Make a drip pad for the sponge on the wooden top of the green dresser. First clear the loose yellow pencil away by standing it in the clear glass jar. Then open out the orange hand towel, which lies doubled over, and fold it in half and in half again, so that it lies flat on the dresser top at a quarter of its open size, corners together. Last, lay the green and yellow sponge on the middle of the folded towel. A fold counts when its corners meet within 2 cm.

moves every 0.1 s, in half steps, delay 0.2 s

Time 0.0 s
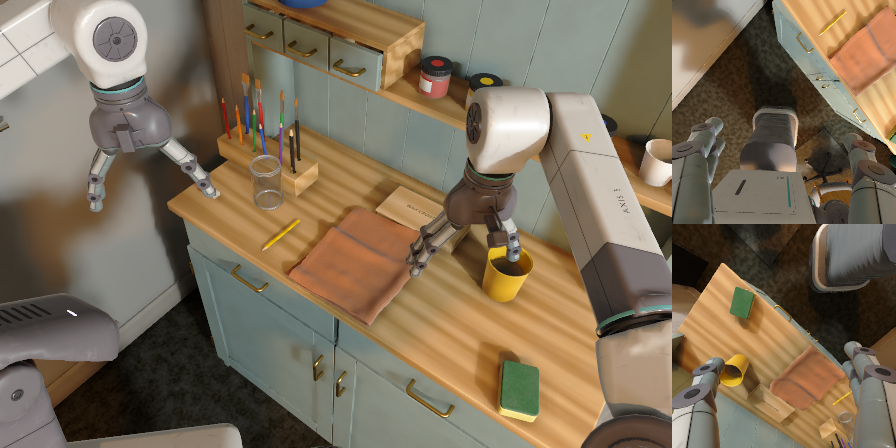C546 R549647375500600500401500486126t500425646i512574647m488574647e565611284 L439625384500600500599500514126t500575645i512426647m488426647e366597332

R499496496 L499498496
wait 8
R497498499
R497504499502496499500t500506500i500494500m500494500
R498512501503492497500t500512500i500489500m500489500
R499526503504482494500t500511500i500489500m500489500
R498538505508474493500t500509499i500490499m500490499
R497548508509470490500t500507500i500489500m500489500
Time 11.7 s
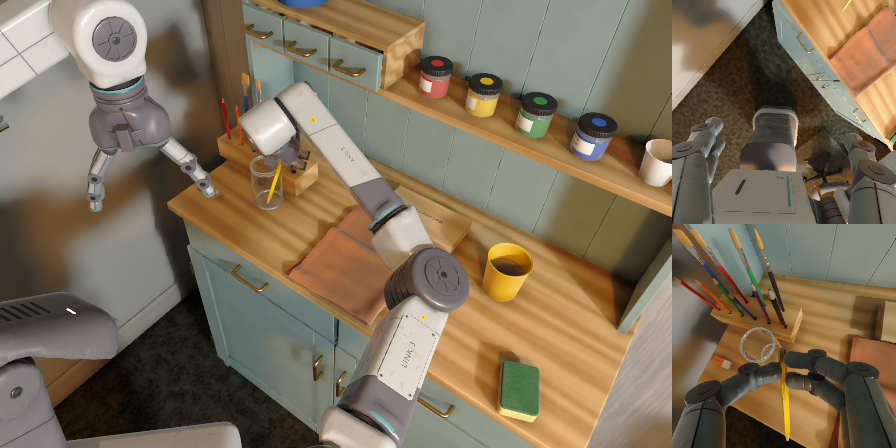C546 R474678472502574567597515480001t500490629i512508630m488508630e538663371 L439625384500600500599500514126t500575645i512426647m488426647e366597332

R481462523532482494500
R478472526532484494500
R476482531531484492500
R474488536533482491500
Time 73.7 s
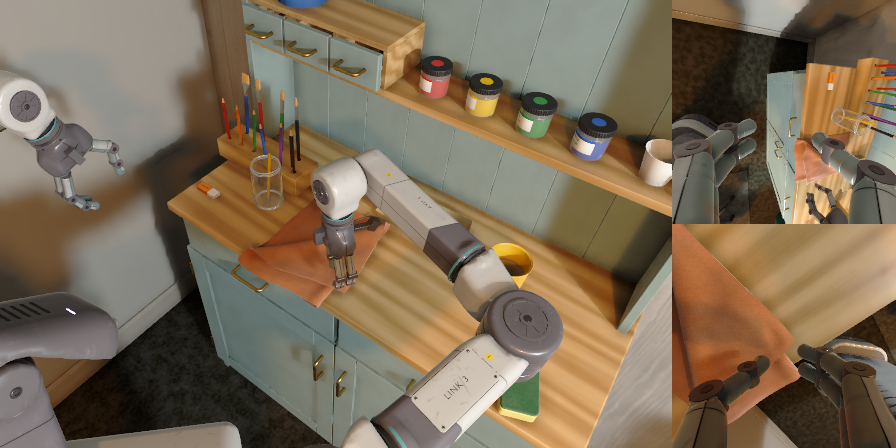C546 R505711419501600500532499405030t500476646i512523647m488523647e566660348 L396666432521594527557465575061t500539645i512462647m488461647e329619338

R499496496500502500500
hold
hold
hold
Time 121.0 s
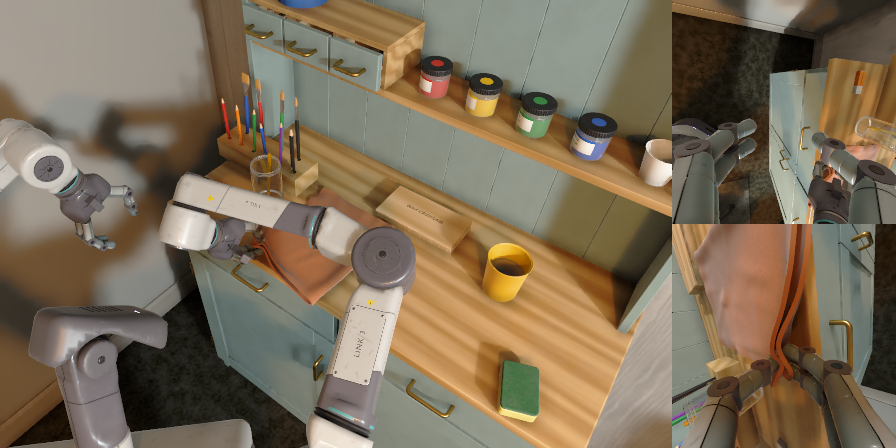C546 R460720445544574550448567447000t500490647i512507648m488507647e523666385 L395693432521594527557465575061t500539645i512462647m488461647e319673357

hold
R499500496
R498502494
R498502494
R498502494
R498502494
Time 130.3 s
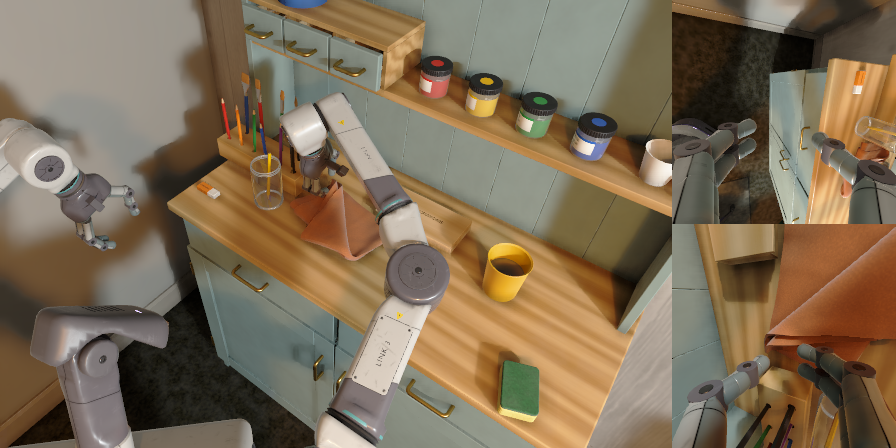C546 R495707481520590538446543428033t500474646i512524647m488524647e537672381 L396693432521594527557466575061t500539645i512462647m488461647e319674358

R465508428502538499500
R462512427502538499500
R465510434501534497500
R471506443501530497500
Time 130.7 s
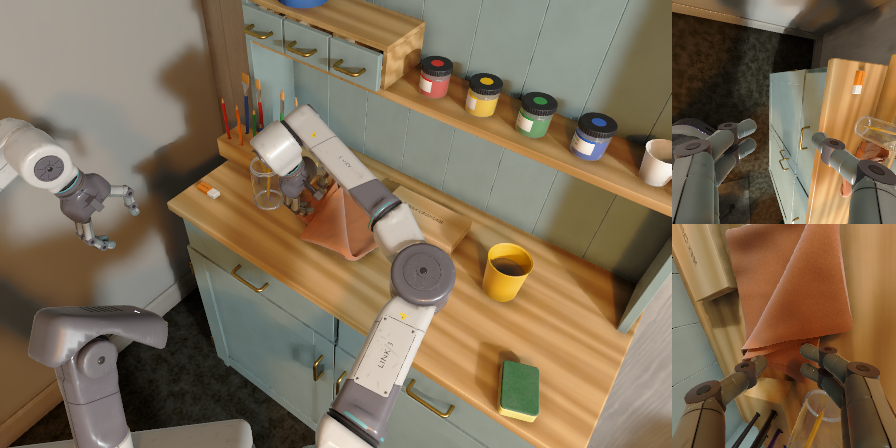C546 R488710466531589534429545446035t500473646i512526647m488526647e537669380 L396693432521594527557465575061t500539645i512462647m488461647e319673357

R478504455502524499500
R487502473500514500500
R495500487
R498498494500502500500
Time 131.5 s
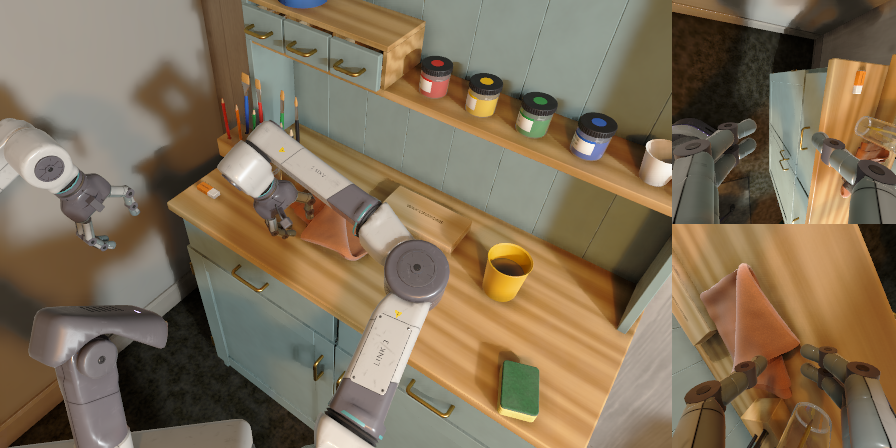C546 R482712455539588528420547463035t500473646i512526647m488526647e535669381 L396693432521594527557466575061t500539645i512462647m488461647e319673357

R515514494496484495500
R519522493494478491500
R520528492494480491500
R517528493495482493500
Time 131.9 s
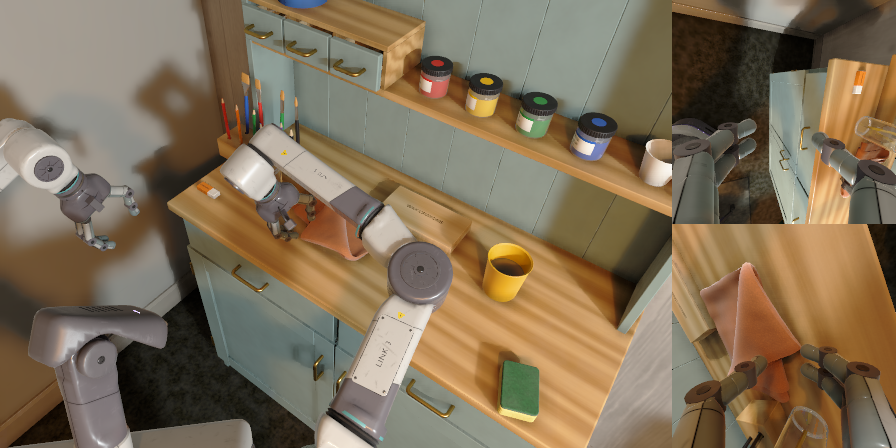C546 R485714454539587529425548455035t500473646i512526647m488526647e538670380 L395693432521594527557465575061t500539645i512462647m488461647e319673357

R514522499
R512514502499496498500
R508506503
R505500502
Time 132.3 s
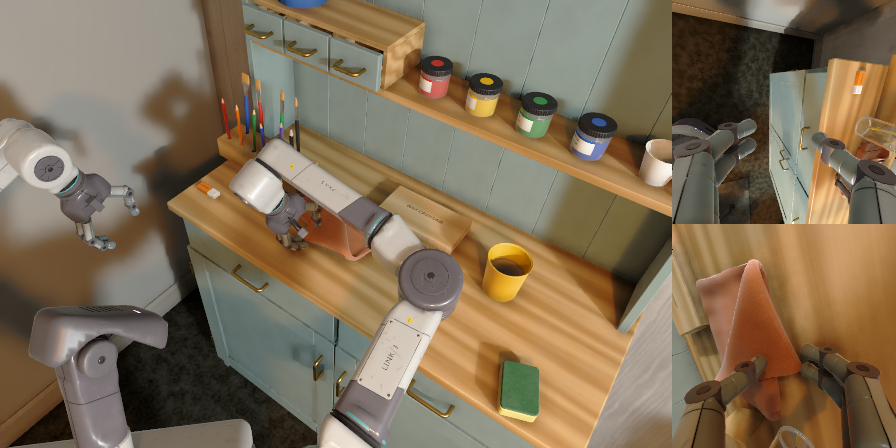C546 R488720454539587531432550446035t500473646i512526647m488526647e541672379 L396693432521594527557465575061t500539645i512462647m488461647e319673357

hold
hold
hold
Rt500505500i500495500m500494500
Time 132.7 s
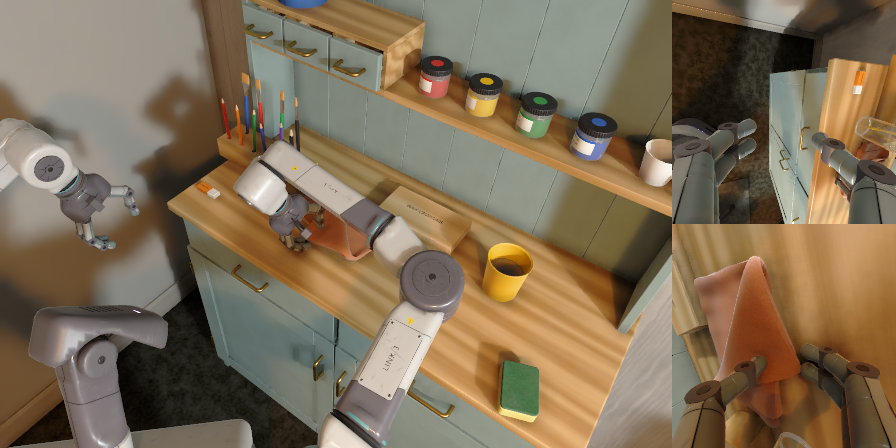C546 R489721454539587531433550446035t500473645i512526647m488526647e541673379 L396693432521594527557465575061t500539645i512462647m488461647e319673357

hold
Rt500505500i500495500
Rt500505500i500495500m500494500
Rt500505500i500495500m500494500
Rt500505500i500495500m500494500
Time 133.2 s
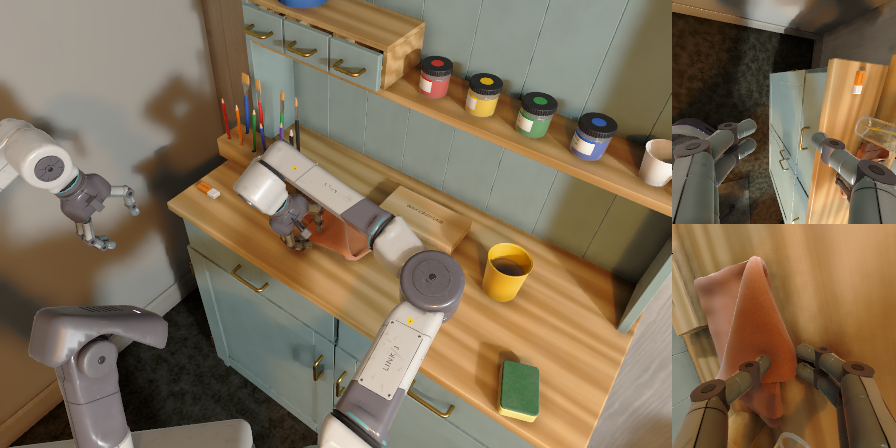C546 R489721454539587531432550446024t500479646i512520647m488520647e541673379 L396693432521594527557465575061t500539645i512462647m488461647e319673357

Rt500505500i500495500m500494500
Rt500505500i500495500m500494500
Rt500505500i500495500m500494500
Rt500505500i500495500m500494500
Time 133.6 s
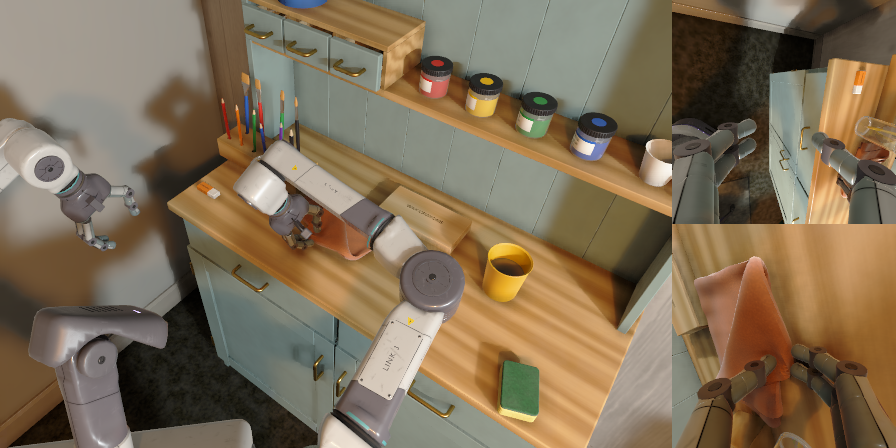C546 R489721454539587531432550446013t500484646i512515647m488513647e541673379 L396693432521594527557466575061t500539645i512462647m488461647e319673357

Rt500506500i500495500m500494500
Rt500506500i500495500m500493500
Rt500506499i500495500m500493499
Rt500507499i500494500m500493499
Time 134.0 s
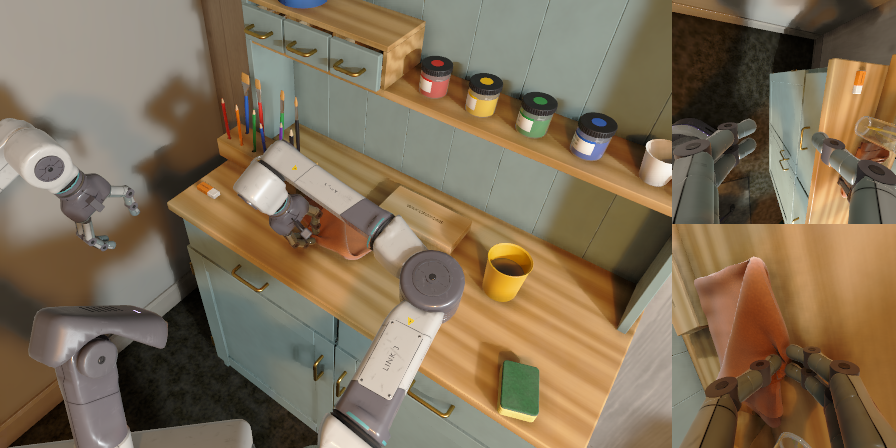C546 R489721454539587531432550446002t500489646i512510647m488508648e541673379 L396693432521594527557465575061t500539645i512462647m488461647e319673357

Rt500503499i500494499
Ri500493499m500496498
Rt500507497i500496498m500493497
Rt500510496i500494497m500491496
Rt500514494i500492496m500489495
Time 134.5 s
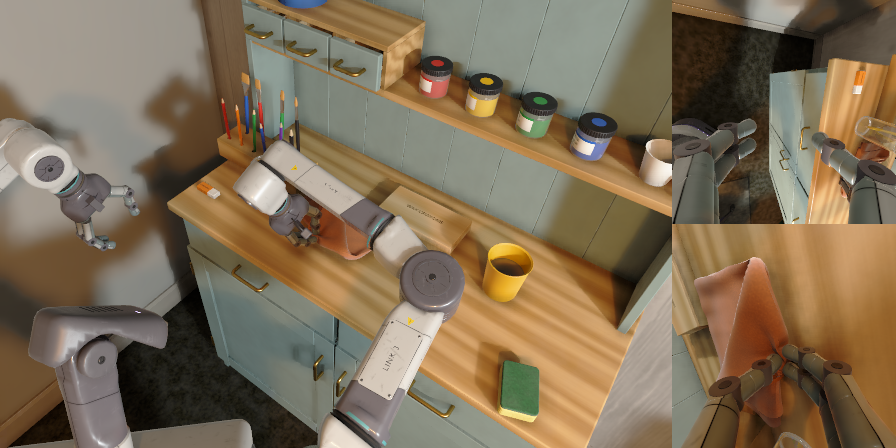C546 R489721454539587531432550446000t500490647i512506647m488505648e541673379 L396693432521594527557465575061t500539645i512462647m488461647e319673357

hold
hold
Rm500489495
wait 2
R502492499501502504500
R504484499502506506500
R506472500503512512500
R510460498503518518500e501492497
R517454500504524520500
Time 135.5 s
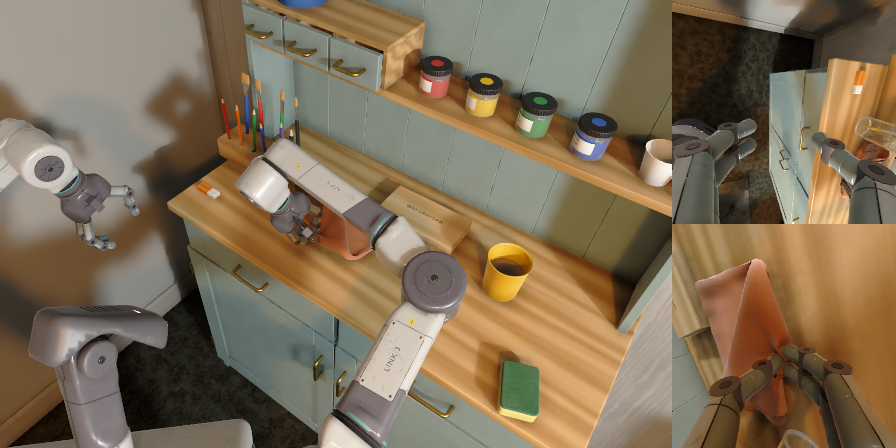C546 R490719454538587530429548448000t500490647i512506647m488505648e542673378 L396693432521594527557466575061t500539645i512462647m488461647e319673357

R524450501506526521500
R530454501505526524500
R536456503505524524500
R540462503505524524500
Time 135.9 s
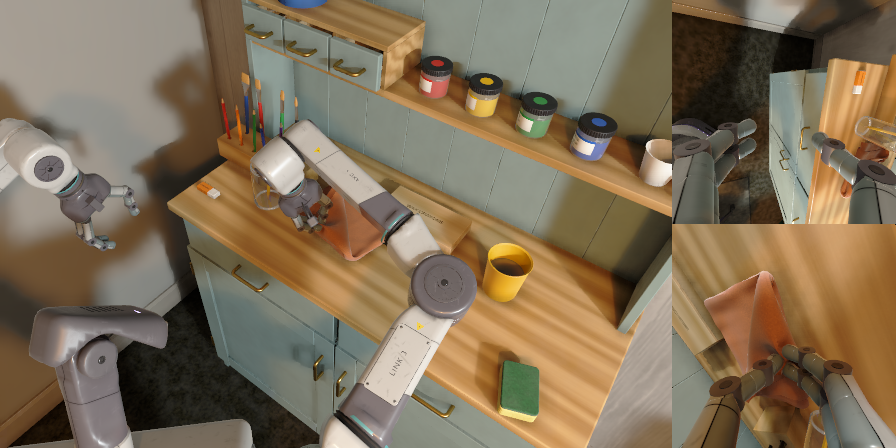C546 R495709455527592527413536466000t500491647i512506647m488505648e546671374 L396693432521594527557465575061t500539645i512462647m488461647e319673357

R545466504507526523500
R549474504507526523500
R553478504505526524500
R553488503504526522500
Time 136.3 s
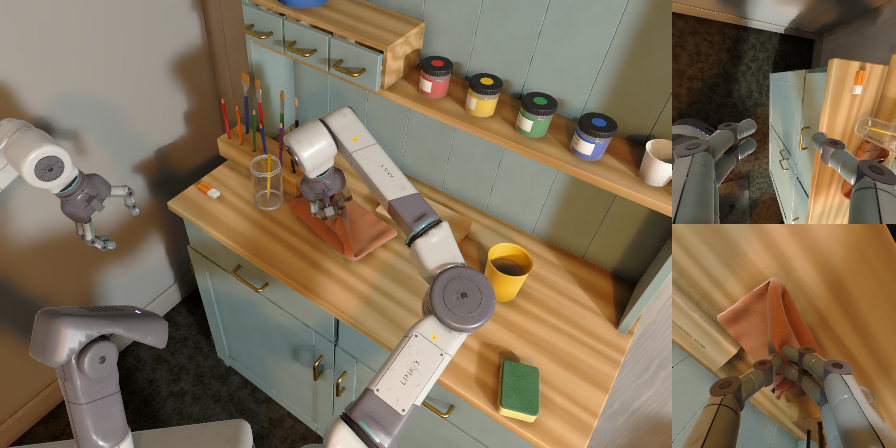C546 R503703456517595527404523482000t500491647i512506647m488505648e551672371 L396693432521594527557465575061t500539645i512462647m488461647e319673357

R553494504505526524500
R551500503505526524500
R551508503505526524500
R546516503506524521500
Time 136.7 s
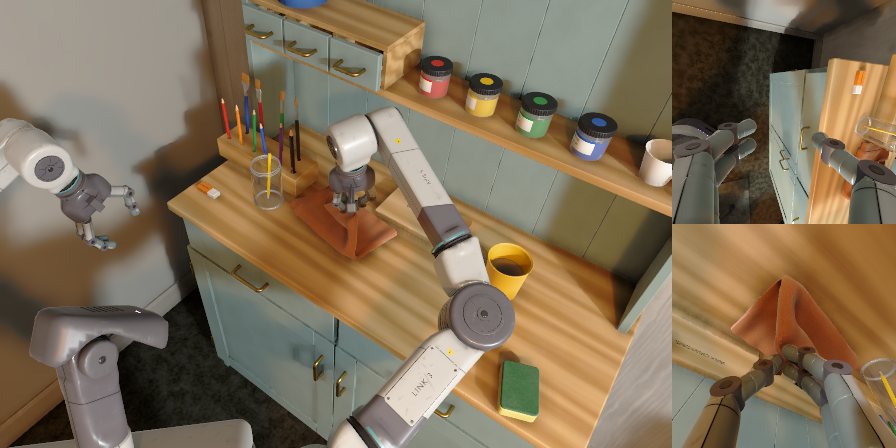C546 R516702458504596529400503504000t500491647i512506647m488505648e559677364 L396693432521594527557466575061t500539645i512462647m488461647e319673357

R546520503507526523500
R537522500504524522500
R530522499503520518500
R517516500503514514500
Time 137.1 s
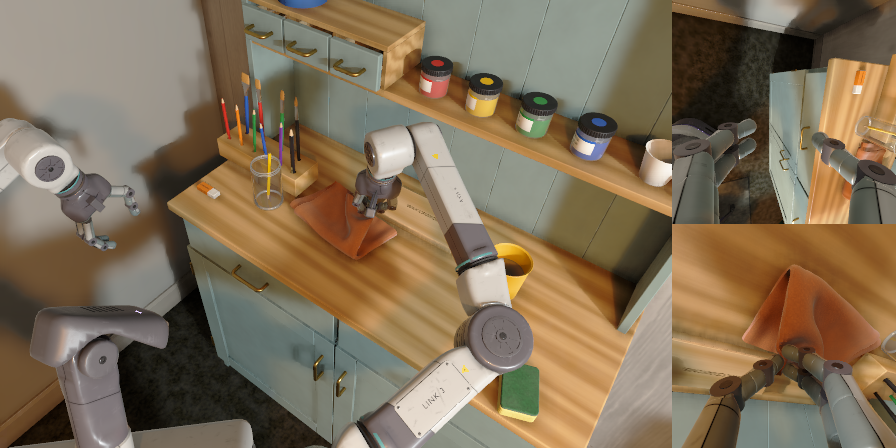C546 R525707459494594533404486523000t500491646i512506647m488505648e566683358 L396693432521594527557466575061t500539645i512462647m488461647e319674357

R511508500503508507500
R504502499e499496503
hold
hold
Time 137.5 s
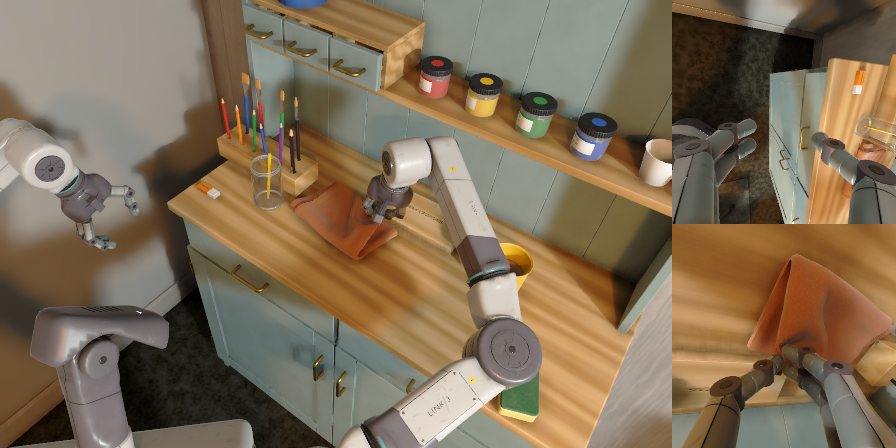C546 R528710459490593535407479529000t500491646i512506647m488505648e568685356 L396693432521594527557466575061t500539645i512462647m488461647e319673357

hold
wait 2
R501498497501504502500
R503500497502506506500
R507508495503512512500
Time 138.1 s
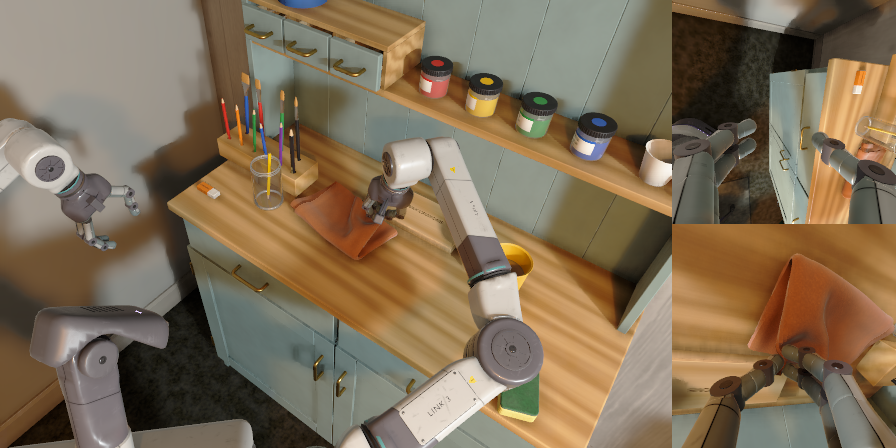C546 R528710459490593535407479529000t500491646i512506647m488505648e568685355 L396693432521594527557466575061t500539645i512462647m488461647e319673357

R509514496504516516500
R513518495504516516500
R513518495503516514500
R513518495502512510500
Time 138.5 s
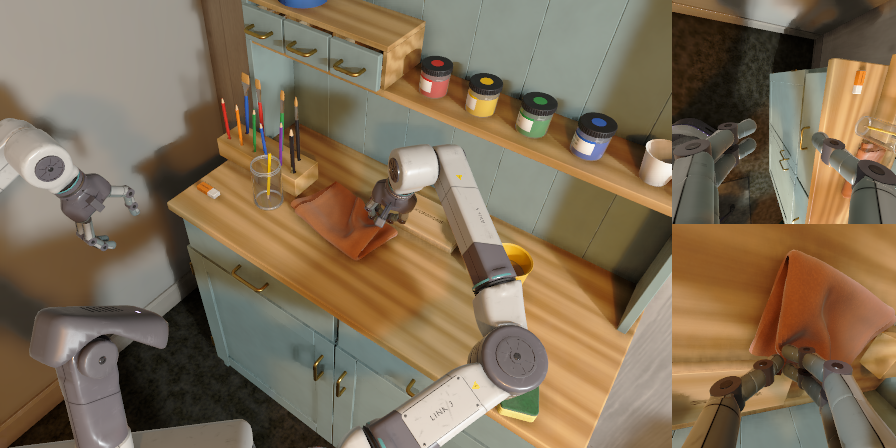C546 R530713459485591538412470537000t500491646i512506647m488505648e571688351 L396693432521594527557466575061t500539645i512462647m488461647e319673357

R509516496
R507510497501502502500
R503504497
hold
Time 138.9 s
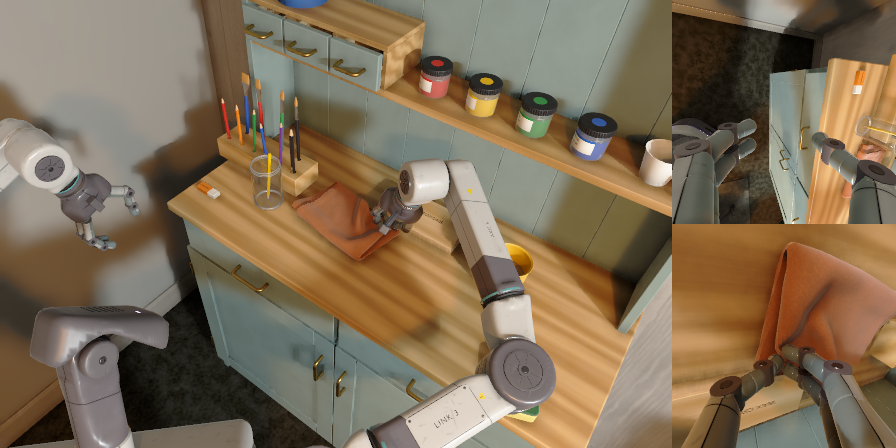C546 R533717459482590540417465543000t500491646i512506647m488505648e573690348 L396693432521594527557466575061t500539645i512462647m488461647e319673357

hold
R499496498
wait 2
R500494496t500506496i500497497m500495496
R502494495t500496498i500506499m500505498
R505494496t500489499i500512499m500512498
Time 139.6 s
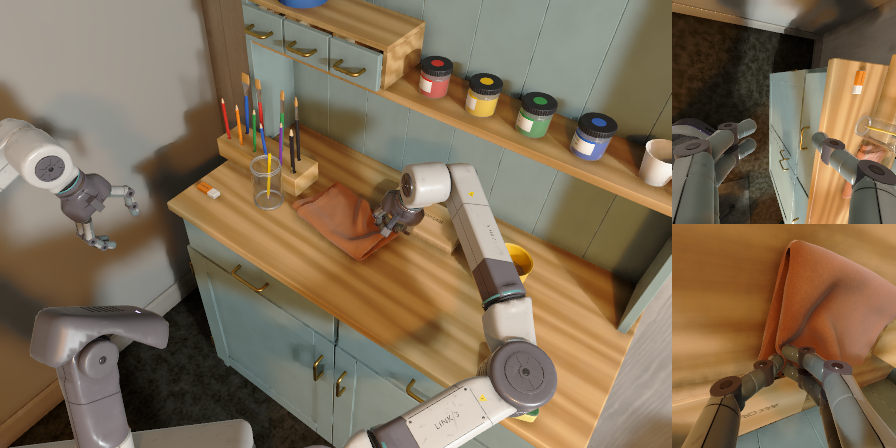C546 R533718459482590540417464543000t500491646i512506647m488505648e573690348 L396693432521594527557466575061t500539645i512462647m488461647e319673357

R505494496t500488500i500513500m500513499
R504494494i500509500
R504492494
Rt500499500i500501500
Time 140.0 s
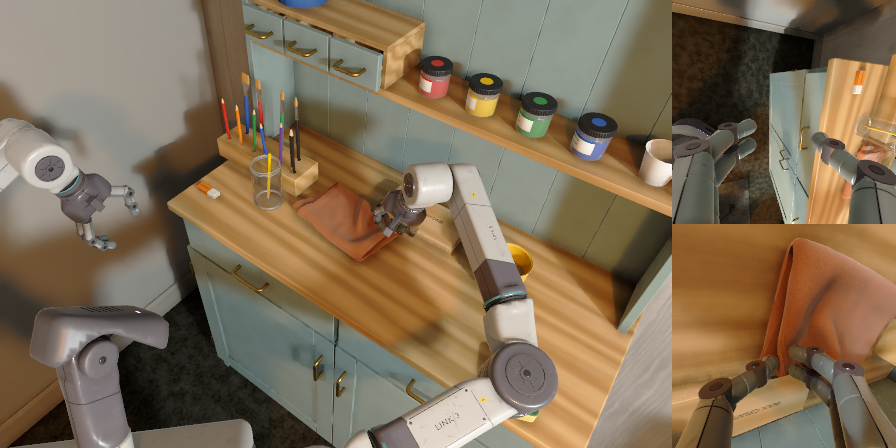C546 R534717458482590540417464543018t500481645i512517646m488516646e573690347 L396693432521594527557466575061t500539645i512462647m488461647e319673357

hold
hold
R499488496
R496476495499498498500
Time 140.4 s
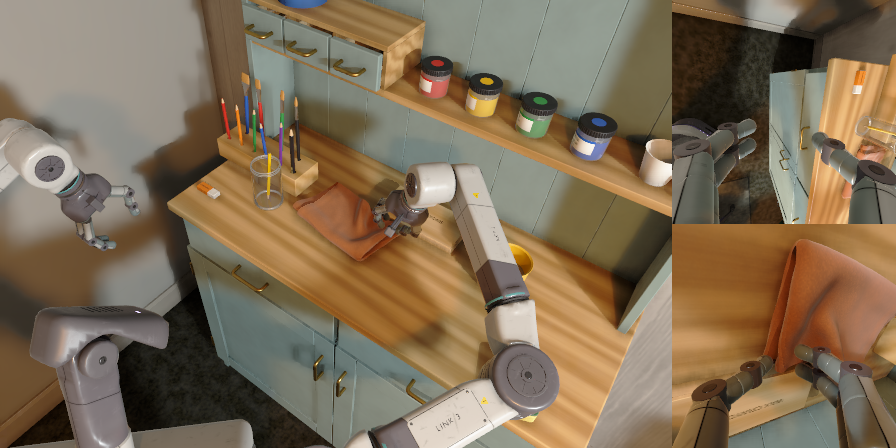C546 R535717458482590540417464543023t500479645i512519646m488520646e573690347 L396693432521594527557466575061t500539645i512462647m488461647e319673357

R490462496499494496500m500499500
R482456499499490492500
R473458502499484486500
R464466506497476482500
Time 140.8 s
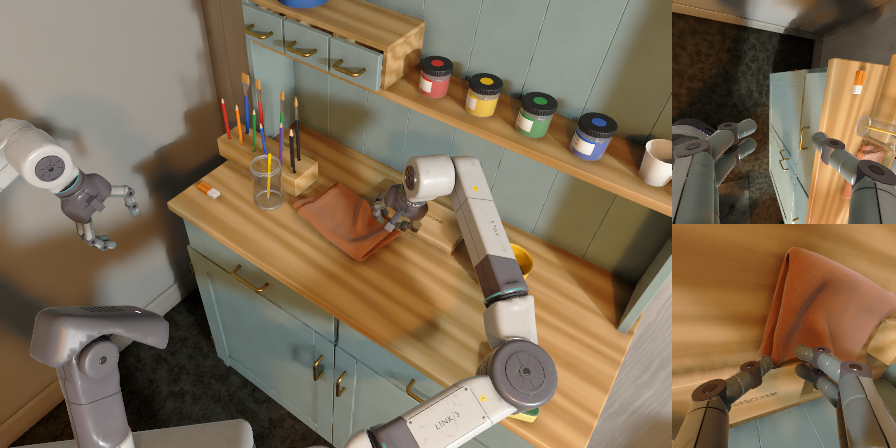C546 R534712457483590539415466541023t500479645i512519646m488519646e573689348 L396693432521594527557466575061t500539645i512462647m488461647e319673357

R461474509496474480500
R460476512497472477500
R460478512497472477500e463472547
R462482513496474478500e463470543
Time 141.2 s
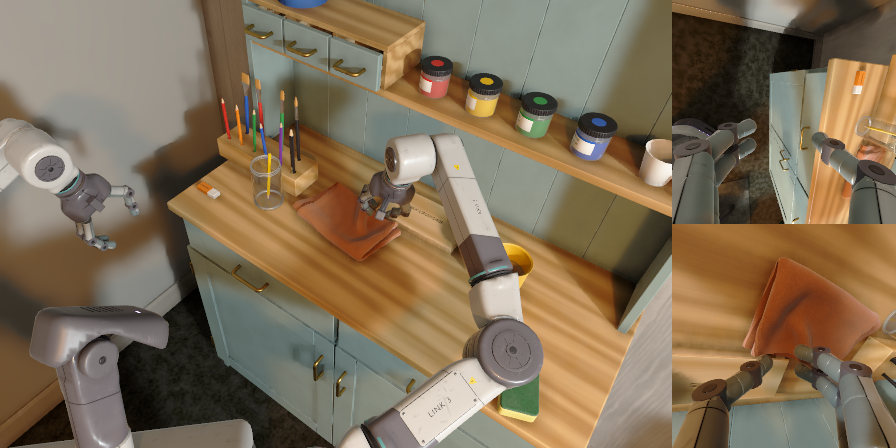C546 R527706459489593535406479526022t500479645i512519646m488519646e568685356 L396693432521594527557466575061t500539645i512462647m488461647e319673357

R464488519497472477500
R467494524498472479500
R469498525496474480500
R470498527497474477500
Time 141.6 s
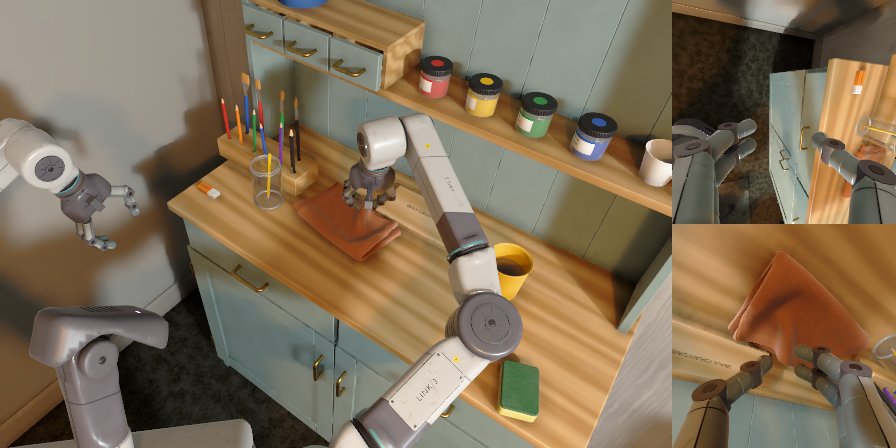C546 R519703463497595531400495506022t500479645i512519646m488519646e561679364 L396693432521594527557466575061t500539645i512462647m488461647e319673357

R470498527497472477500
R470498527497472477500
R470500527497472477500
R470500527498472479500
